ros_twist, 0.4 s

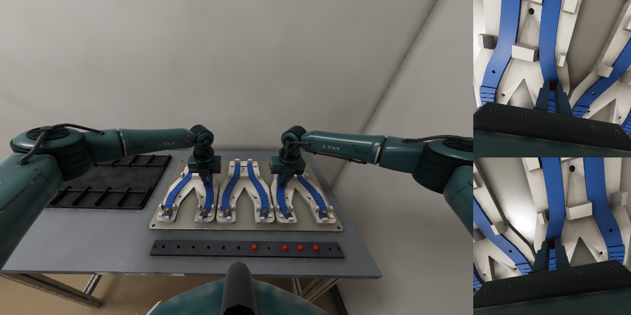R 535 -170 903, 1 0 -100, -1 -100 0, 12. L 536 117 904, 1 1 -100, 0 -100 -1, 12. Base. Camera 114 1 1363, 79 1 -62, 1 -100 0

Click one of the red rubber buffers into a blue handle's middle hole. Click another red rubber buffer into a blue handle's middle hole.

right_twist: {linear: {x: 0.000, y: 0.000, z: -0.022}, angular: {x: 0.00, y: 0.00, z: 0.00}}
right_gripper: {position: 0.000}
left_twist: {linear: {x: 0.001, y: 0.001, z: -0.020}, angular: {x: 0.00, y: 0.00, z: 0.00}}
left_gripper: {position: 0.000}
cmd_vel: {linear: {x: 0.000, y: 0.000}, angular: {z: 0.000}}
